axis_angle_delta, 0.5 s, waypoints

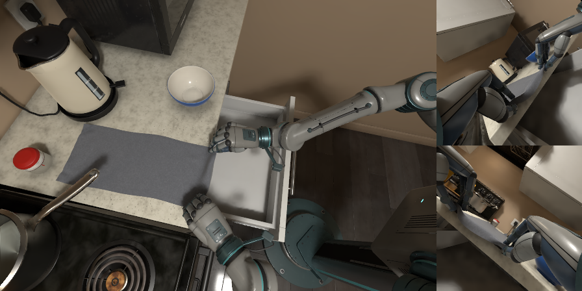R 621 282 926, 47 58 -67, 42 52 74, 0, tips 15 42 124, 21 55 121, 3 51 124, -13 47 120, -28 49 106. L 532 409 928, 62 -3 -78, -78 2 -62, 3, tips 15 -36 122, 21 -59 122, 4 -49 124, -13 -52 120, -27 -62 108. Camera 461 439 1480, 27 -29 -92, -66 -75 5

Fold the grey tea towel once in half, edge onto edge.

right position: -0.1 0.0 0.0; thumb: 0.1 1.1 -0.5; index: -0.1 -0.7 -0.2; middle: 0.1 -0.6 -0.2; ring: 0.0 0.0 0.0
left position: -0.6 0.0 -0.2; rotation: -0.74 0.67 -0.08 0.5; gripper: 0.0; thumb: 0.0 -1.1 0.0; index: 0.0 -0.5 0.1; middle: 0.0 0.2 0.0; ring: 0.0 0.5 0.0; little: 0.0 0.9 -0.1
